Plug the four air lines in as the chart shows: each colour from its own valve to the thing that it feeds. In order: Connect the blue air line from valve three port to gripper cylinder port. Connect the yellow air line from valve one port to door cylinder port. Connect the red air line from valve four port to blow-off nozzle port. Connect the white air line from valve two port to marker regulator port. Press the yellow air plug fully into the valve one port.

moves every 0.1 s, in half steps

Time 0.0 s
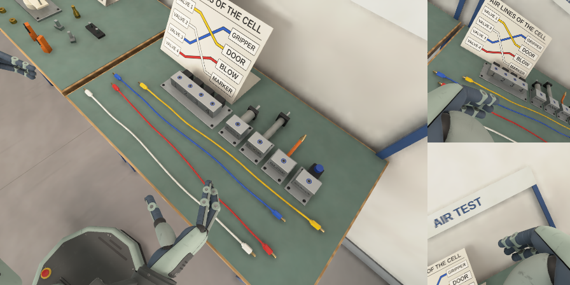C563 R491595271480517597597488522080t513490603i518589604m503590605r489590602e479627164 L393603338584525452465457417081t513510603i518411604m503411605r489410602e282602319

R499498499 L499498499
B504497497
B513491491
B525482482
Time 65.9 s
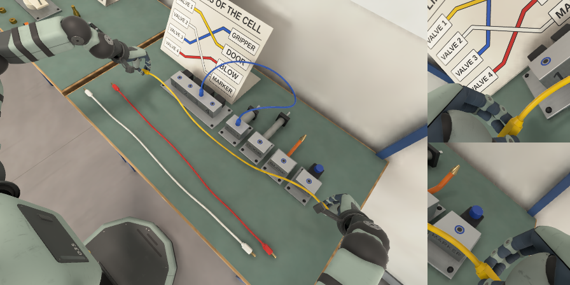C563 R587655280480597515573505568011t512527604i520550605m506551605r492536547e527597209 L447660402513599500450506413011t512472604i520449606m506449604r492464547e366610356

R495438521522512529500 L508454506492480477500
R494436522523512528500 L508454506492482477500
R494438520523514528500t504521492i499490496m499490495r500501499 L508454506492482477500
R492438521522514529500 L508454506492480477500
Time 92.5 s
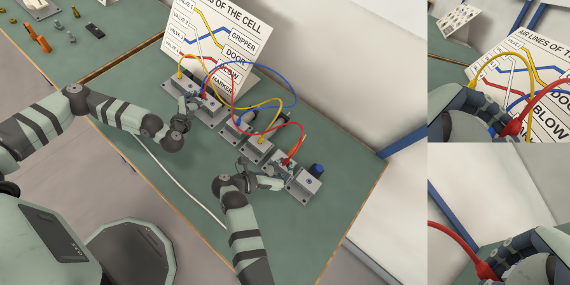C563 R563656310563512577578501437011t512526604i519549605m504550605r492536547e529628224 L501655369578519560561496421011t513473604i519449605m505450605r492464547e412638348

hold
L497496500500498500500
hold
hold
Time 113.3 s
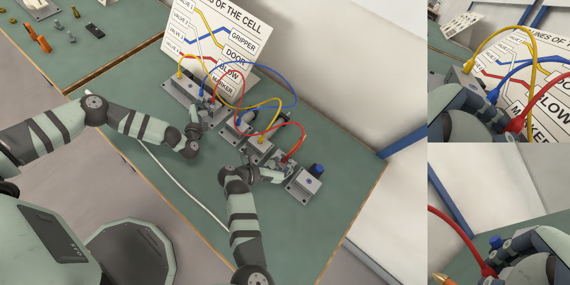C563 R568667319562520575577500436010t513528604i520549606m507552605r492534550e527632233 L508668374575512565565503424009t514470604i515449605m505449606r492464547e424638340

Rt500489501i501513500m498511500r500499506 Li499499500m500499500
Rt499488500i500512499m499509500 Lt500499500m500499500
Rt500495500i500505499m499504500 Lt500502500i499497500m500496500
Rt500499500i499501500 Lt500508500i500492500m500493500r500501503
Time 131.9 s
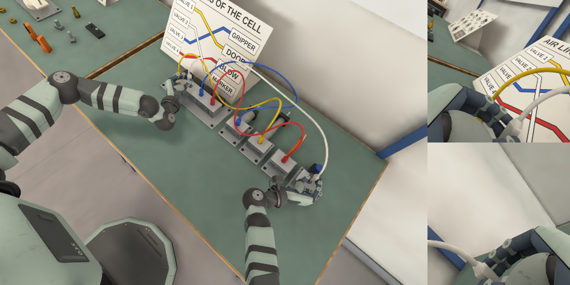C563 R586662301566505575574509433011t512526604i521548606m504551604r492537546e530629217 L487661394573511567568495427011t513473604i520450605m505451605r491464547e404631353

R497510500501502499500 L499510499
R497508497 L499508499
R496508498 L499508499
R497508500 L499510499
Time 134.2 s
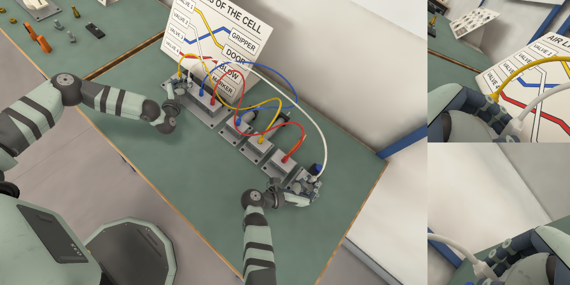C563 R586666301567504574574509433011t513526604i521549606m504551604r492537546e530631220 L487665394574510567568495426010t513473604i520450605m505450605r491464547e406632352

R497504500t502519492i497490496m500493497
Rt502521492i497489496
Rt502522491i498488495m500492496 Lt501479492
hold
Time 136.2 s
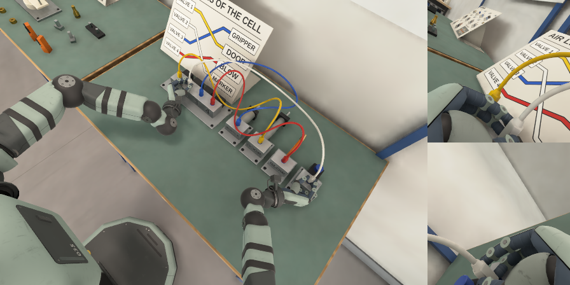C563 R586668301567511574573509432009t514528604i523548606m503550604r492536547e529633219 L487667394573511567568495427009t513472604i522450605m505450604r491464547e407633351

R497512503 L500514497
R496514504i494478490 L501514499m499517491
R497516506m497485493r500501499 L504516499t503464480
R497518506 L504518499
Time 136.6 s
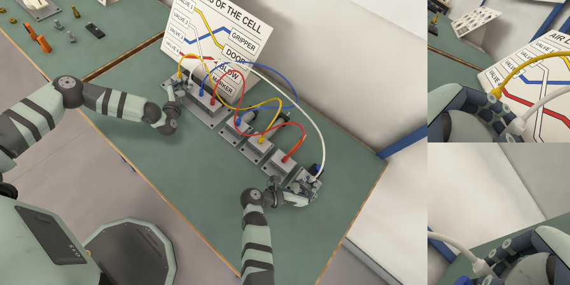C563 R586668301567510573573509432008t514529604i521549607m503550603r492536547e529634219 L487667394573510568568495427008t514472604i525451605m506451605r491464547e408633351

R497520506496498501500 L503520497
R494526505t504534481i494477489m502484493 L506522497
R493530507 L506524497t503466480i492519491
R493532507 L506526497
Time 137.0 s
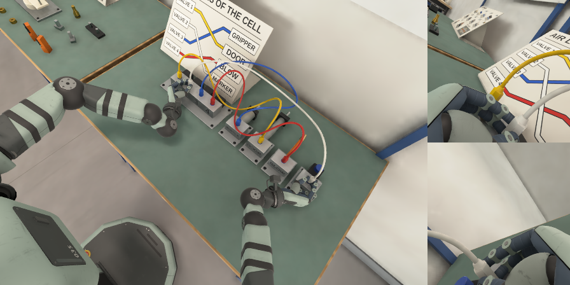C563 R586668301567510573573508432008t514528604i522549607m502549603r492537546e529634220 L487668393573510568568495427006t514468603i520450606m506449606r491464547e408633350

Lt502469482m498519489
R493532507498498504500
L507520499496502504500t504470483m498519489
hold
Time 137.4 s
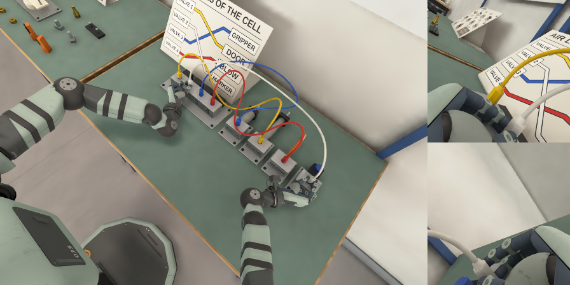C563 R586668301568510573573507432008t514528604i522549607m502549604r492537546e529634221 L487669393573510568568495427005t513468603i516450605m506449606r491464547e409633350

hold
R494530508486498511500
R494528508475498518500
R494528505481498515500
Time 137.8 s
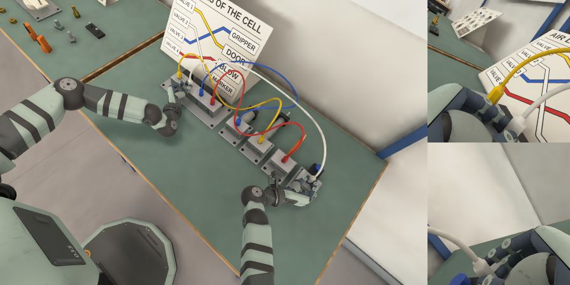C563 R586668301567521571572505431008t514528604i522549607m502549604r492537546e529635219 L487669393573510568568495427005t514468603i516450605m506449606r491464547e409634350

R496530504
hold
R494532503
R496534504
R497534506
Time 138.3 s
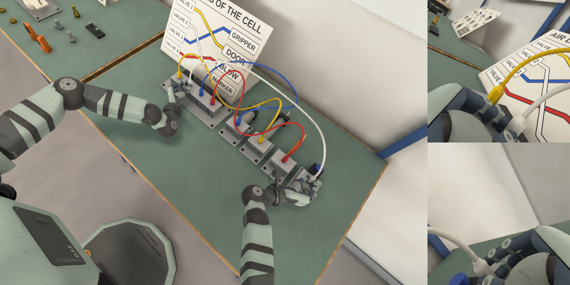C563 R586668301567521571572505431008t514528604i522549607m502549604r492537546e529636218 L487669393573510568568495427005t514468603i516450605m506449606r491464547e409634350

hold
R496536504
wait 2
R497528503
R499518501
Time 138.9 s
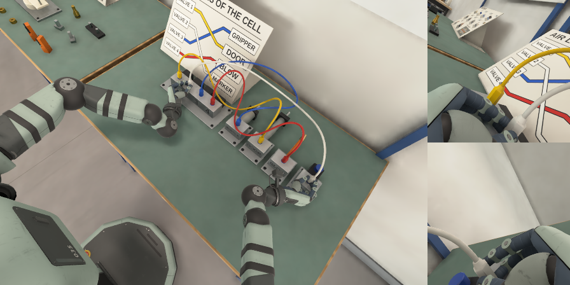C563 R586668301567522571572505431008t514528604i522549607m502549604r492537546e529636218 L487669393573510568568495427005t514468603i516450605m506449606r491464547e409634350

R499510501
R500504500t502527488i494483493m502488494
R499504499t501510497i498494498m501496498
Rt501500500i502500500m501500500
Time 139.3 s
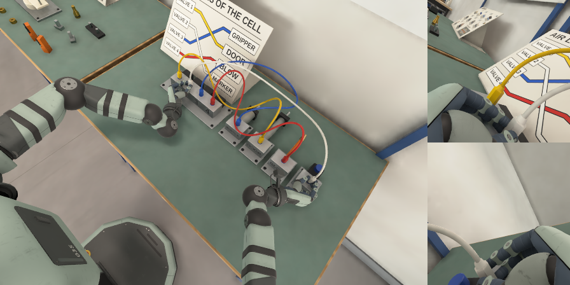C563 R586668301566524571573505431009t514527604i520550607m501549604r492537546e529636217 L487669393573510568569496427005t514468603i516450605m506449606r491464547e408634350

Rt501500500i503500500m500501500
Rt500500499i501500499m500501500
R500504503t500500499i500501499m500502500
Rt500498499i501503499m499504500
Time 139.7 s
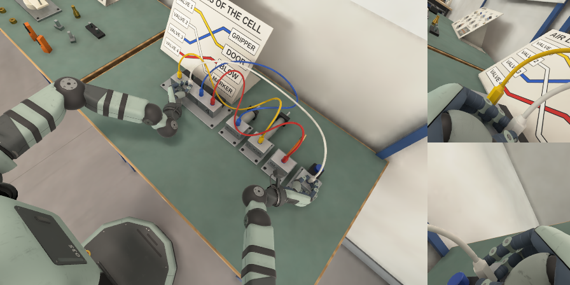C563 R586668301566524571573505431013t515525604i522552606m502550604r492537546e529636217 L487669393573510568569496427005t514468603i516450605m506449606r491464547e408634350

Rt499494500i500507499m500509501r500499502
Ri499509499m500513501r500499504
Rt499497501i498505500m502514502r500499504
Rm502511501r500499505
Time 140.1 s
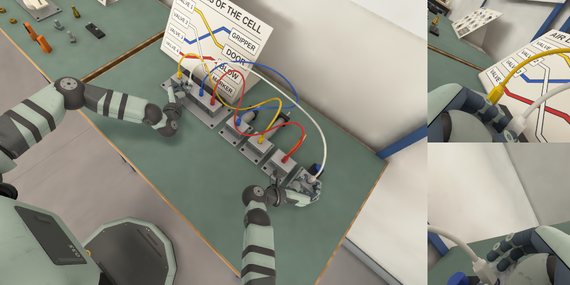C563 R585668301566524571573505431028t514520604i521559605m503563605r492535550e529636217 L487669393573510568569496427005t514468603i516450605m506449606r491464547e408634350

R501502501t499500500i499499500m503507500r500499504
Rm503503500r500499504
Rm502499500
Rm500494500
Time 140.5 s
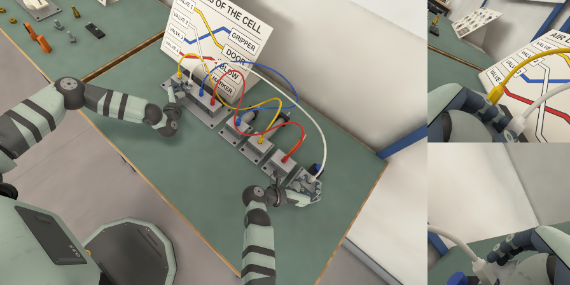C563 R586668301566524572573505432029t513520604i520558605m506566605r492534555e529636217 L487669393573510568569496427005t514468603i516450605m506449606r491464547e408634350

Rm499493500
Rm499494500
R500502503m500496500
R501504504
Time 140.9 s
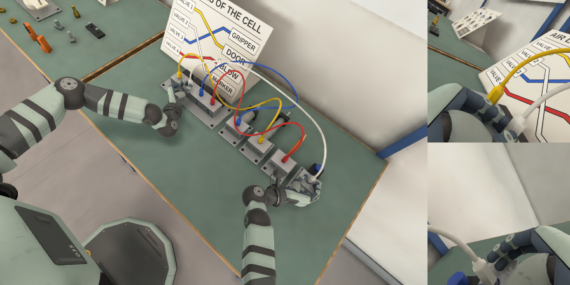C563 R586668301566524572573505432026t513520604i520558605m505559605r492534555e529636217 L487669393573510568569496427005t514468603i516450605m506449606r491464547e408634350

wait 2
R501502501
hold
R501500501
R500496503500498497500
R501492501499496496500
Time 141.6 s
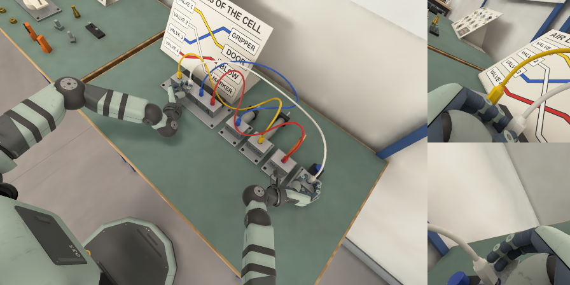C563 R586668302565523572573505432025t513520604i520558605m506558605r492534555e529636217 L487669393573510568569496427005t514468603i516450605m506449606r491464547e408634350

R501486501499492493500
R501486501499492493500
R501488501500494494500
R501494501499496496500
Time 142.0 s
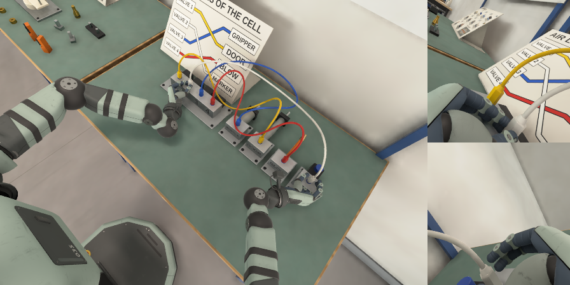C563 R586665302563521575577501436025t513520604i520558605m506558605r492534555e530632216 L487669393573510568569496427005t514468603i516450605m506449606r491464547e408634350

hold
R501500501
Ri500499500
Rt500503500i500495500m500496500
hold
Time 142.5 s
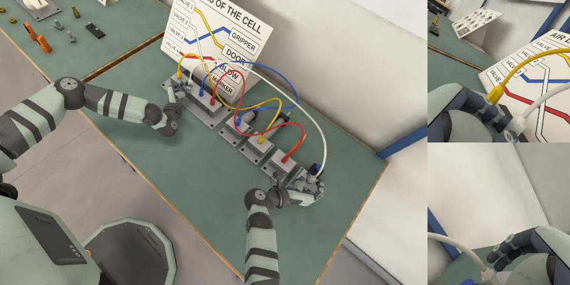C563 R586665302562520575577500436024t513521604i520557605m506557605r492534555e530631216 L487669393573510568569496427005t514468603i516450605m506449606r491464547e408634350

Rt500503500i500495500m500495500
Rt500503500i500495500m500495500
Rt500503500i500495500m500495500
Rt500503500i500494500m500495500
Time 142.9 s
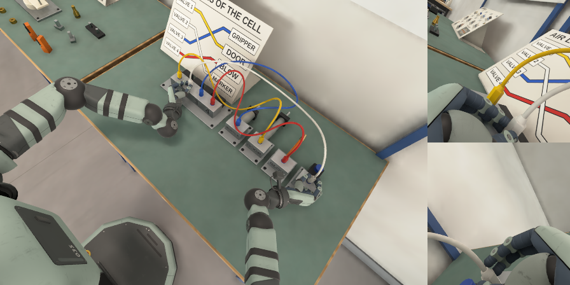C563 R586665302562520575577500436014t513524604i520550605m506551605r492534555e530631216 L487669393573510568569496427005t514468603i516450605m506449606r491464547e408634350

Rt500499500i500494500m499500500
Ri500494500
Rt500504499i499498499m500497499
Rt501519494i497491496m500489496r500500499
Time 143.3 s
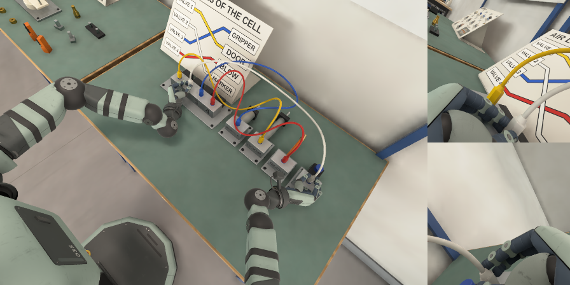C563 R586665301562520575577500436012t513523604i521546606m505551605r492534555e530631216 L487669393573510568569496427005t514468603i516450605m506449606r491464547e408634350

Rt503528489i496487493m499485493r500500497
hold
R498506504t503527489i497486494m499486493r500500498
R497510506t504530486i498484493m500484492r500500498
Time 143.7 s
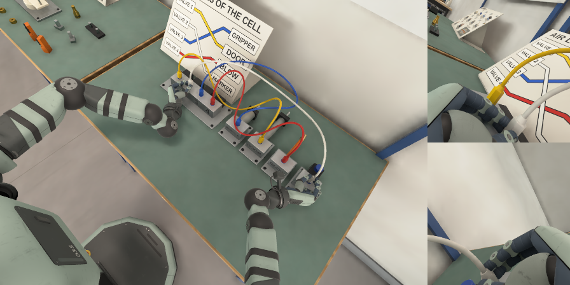C563 R586664301563520575577500436008t512526604i518546605m503549605r492534552e530631216 L487669393573510568569496427005t514468603i516450605m506449606r491464547e408634350

R494516505t505533483i498481491m501482490r500500498
R494520505t506535481i499479490m499481489r500500498
R494520505r500500498
R493518507t505536481m498480489r500500498
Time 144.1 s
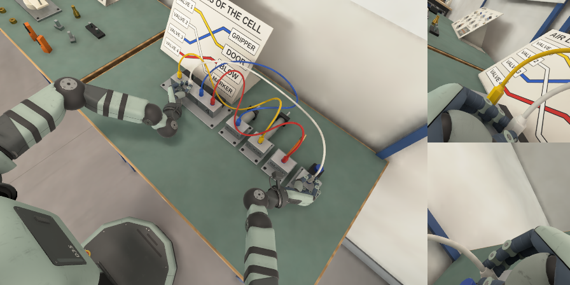C563 R586665302563519575577500436007t513527604i521546606m505549605r492534550e530631217 L487669393573510568569496427005t514468603i516450605m506449606r491464547e409634350

R493516507m499479489r500501498
R491516508
R494516508t504536480i494478490m498478488r500501499
R497516511
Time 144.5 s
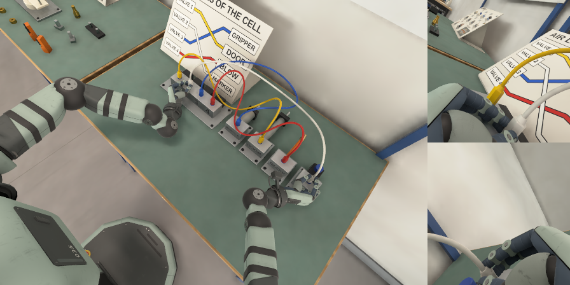C563 R586665302563519575576500435007t513528604i521547606m505550606r492535548e530631217 L487669393573510568569496427005t514468603i516450605m506449606r491464547e409634350

hold
R494516508i494477488m498477487r500501499
R494518508
R494522508
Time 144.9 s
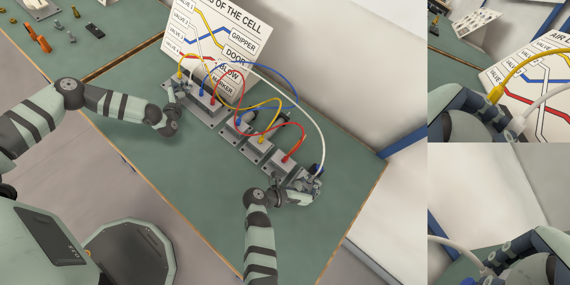C563 R586665302563519575576500435007t513529604i521546607m506550606r492536547e530631217 L487669393573510568569496427005t514468603i516450605m506449606r491464547e409634350

R493526510
R493530510
R493532510
R493534510
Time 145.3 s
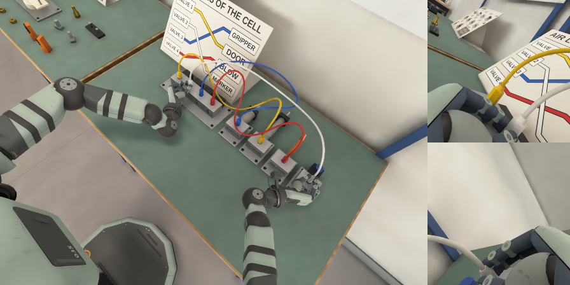C563 R585665302564518575576500435007t514529604i521547607m506551607r492536547e530631218 L487669393573510568569496427005t514468603i516450605m506449606r491464547e409634350

R493534510
hold
hold
R495518510 L504512502
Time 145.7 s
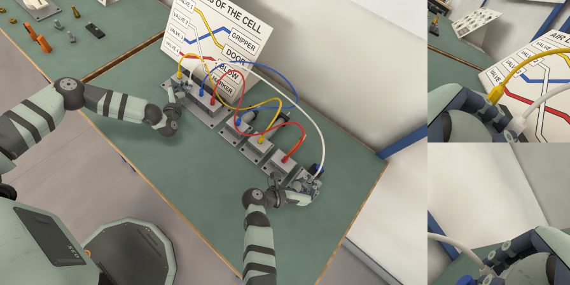C563 R585666302564518575576500435007t514529604i521547607m505551607r492536547e530632218 L487669393573510568569496427005t514468603i516450605m506449606r491464547e409634350

R498510507 L503506503
R500502503 L501498504
R501496501 L498494504
R501496501 L498494504
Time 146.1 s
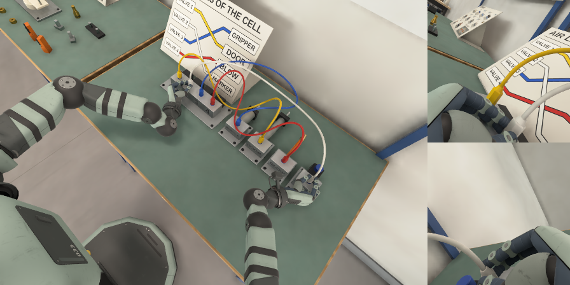C563 R586666302563520575577500436007t513529604i521547606m505550607r492536547e530631216 L487668393573512567568495427005t513468603i516450605m506450606r491464547e407633351

hold
hold
hold
Rt505536481i494479491m499479488 Lt504476488i501517493m499514492
Rt503527487i496485493m500484491r500499502 Lt501491497i501505498m500505498
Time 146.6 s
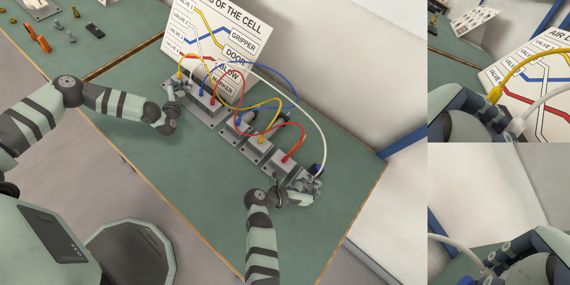C563 R586666302562521575577500436007t513528604i521546607m506550607r492536547e530631216 L487668393573512567568495427006t512469603i516450605m505450606r491464547e406633351

Rt501507498i499501498m500499497r500498505 Lt500501500i499500500m500499500
Rt499491501i499513499m499509499 Li499499500
Rt499490500i500515500m497511499r500498506 Li499499500m500499500
Rt499488500i500513499m499510499r500499505 L500498503t501499500m500499500
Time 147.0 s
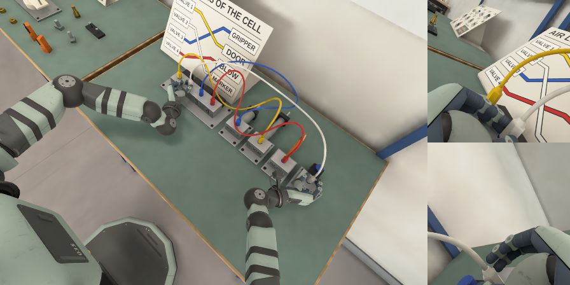C563 R586666302562520575577500436026t513521604i521559606m506559605r492534553e530631216 L487668394573512567568495427010t512471603i516448606m505448606r491464547e406633351

Rt500495500i499505499m499504500 Lt501501500i499497500m500497500
Ri499500499 Lt501506500i500493500m500493500r500501502
Rt500501500i500499500 Lt501512501i502490500m500491500r500501504
Rm500499500 Lt501512501i502493500m500494500r501501504
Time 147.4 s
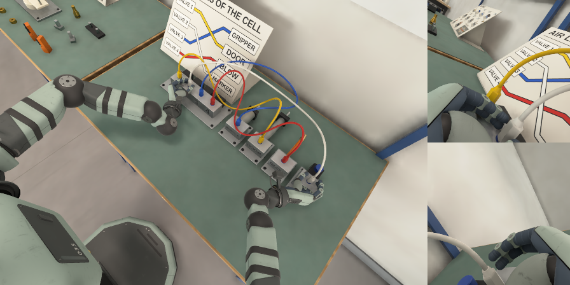C563 R586666302562521575577500436031t512518604i520561605m505561605r492534556e530631216 L487668394573512567568495427026t512479604i516441606m505440606r491465550e407633351

Lt501507501i503497500r501501505
Lt500501500i503500500m500499499r500501504
Lm500500499r500500503
R497496500 Lr500500502
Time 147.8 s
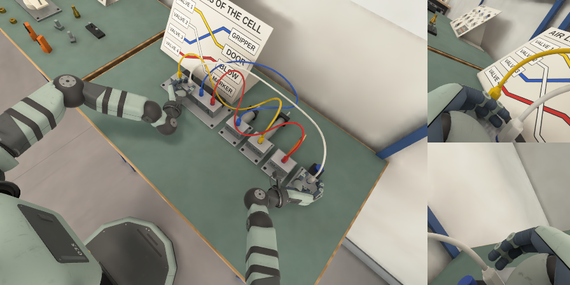C563 R586666302562520575577500436030t512518604i520561605m505561605r492534556e530631216 L487668394573512567568495427031t513483604i520439606m505439605r492466555e407633351

L496498498
hold
R497498497 L496498498
R490498490 L489498491
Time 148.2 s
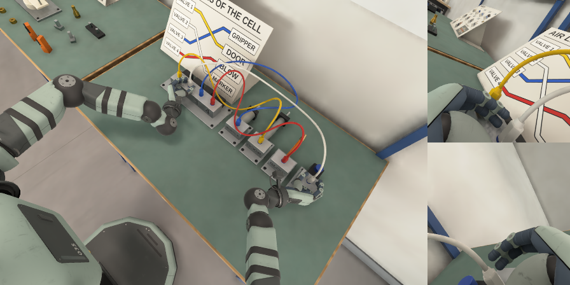C563 R586666302562521575577500436030t512518604i520561605m505561605r492534556e530631216 L487668394573512567568495427030t513482604i520439606m505439605r492466555e406633351

R482496481 L481498482
R475486471499494501500 L471496478500500503500
R476476460497488506500 L462492478500498506500
R481462439494482511500 L448490494498498507500
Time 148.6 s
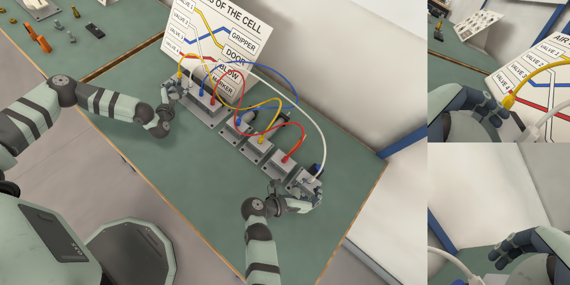C563 R582663295557524578581501441030t512518604i520561605m505561605r492534556e530628208 L480667390572515567568497427030t513482604i520439606m505439605r492466555e401635353

R488450420491474514500 L440486515498498510500
R498442408488470514500 L454486538498496510500
R506442404488470514500 L477490555
R511444404488470517500 L504496554500498503500
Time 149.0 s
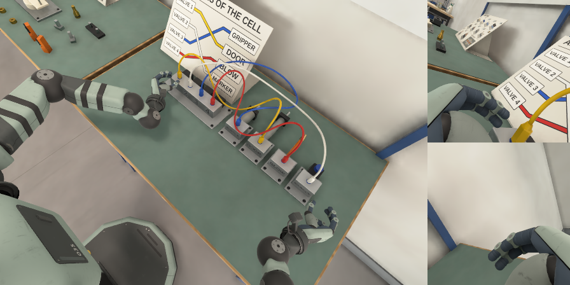C563 R581651275537535586591506459030t512518604i520561605m505561605r492534556e524623180 L472665399570519569570500429030t513482604i520439606m505439605r492466555e392633355

R511448410488470517500 L520502542
R508456424491476514500 L522502526
R503468445494482511500 L514500515
R499482473497490506500 L505500509
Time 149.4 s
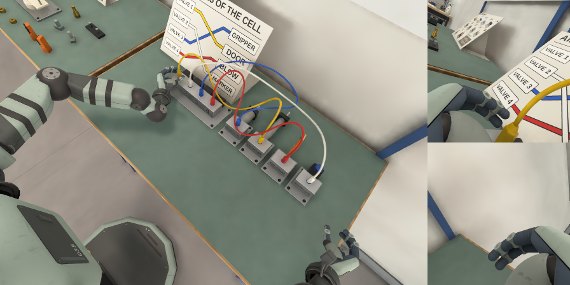C563 R583643261519543588595513473030t512518604i520561605m505561605r492534556e515620165 L477665404570519569570500429030t513482604i520439606m505439605r492466555e397630355

R499492493
hold
hold
L496498498
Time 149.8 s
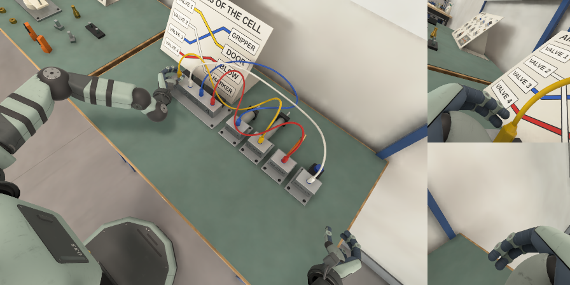C563 R583643261519543588596513474030t512518604i520561605m505561605r492534556e515620165 L477665404570520569570500429030t513482604i520439606m505439605r492466555e398630355

hold
R496498498
R493496498
hold
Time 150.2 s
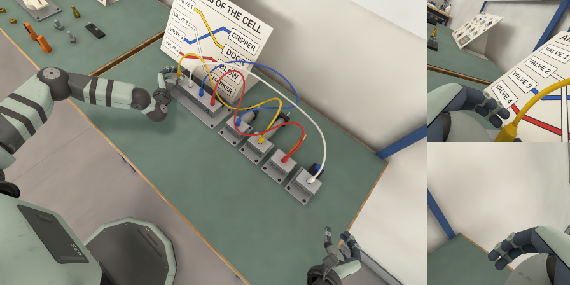C563 R582643261519543588596513473030t512518604i520561605m505561605r492534556e515620164 L477665404570520569570500429030t513482604i520439606m505439605r492466555e398630355

R496496498
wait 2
Lt500499500i500503499m500501500
Lt500498500i500502500
L496498498t501488498i499506499m500505499r500500499
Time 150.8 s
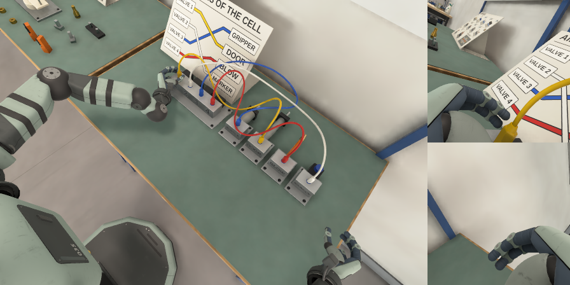C563 R582643260519543588596513473030t512518604i520561605m505561605r492534556e514620164 L477665404570520569570500429027t513481604i520442605m505440605r492466555e398630355

L496496498t500498500i500501500m500502500r500500501
Lt500494499i500504499m500503499r500500499
L497496500t499504501i501498501m500499501r500500501
hold
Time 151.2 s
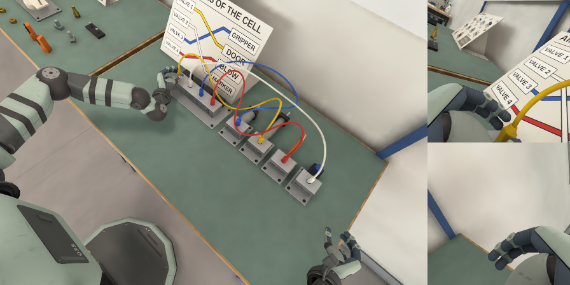C563 R582643260519543588596513473030t512518604i520561605m505561605r492534556e514620164 L477665404570520569570500429022t513477604i520443605m505443605r492466555e397630355

hold
Lt500499500i500502500m500501500
Lt500495500i500506500m500505500
Li500507500
Lt500496500i500507500m500505500r500500499
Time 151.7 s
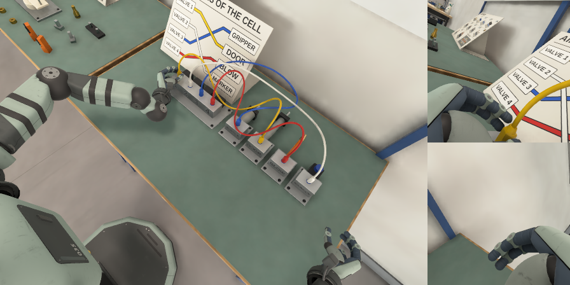C563 R582643260519543588596513473030t512518604i520561605m505561605r492534556e514620164 L477665404570520569570500429017t512476604i520447606m505446605r492466556e397630355

Lt500501500i500507499m500505500
Li500507499m500505500
Lt501495499i499504499m500502499
Lt502480494i498507497m500506496r500500498
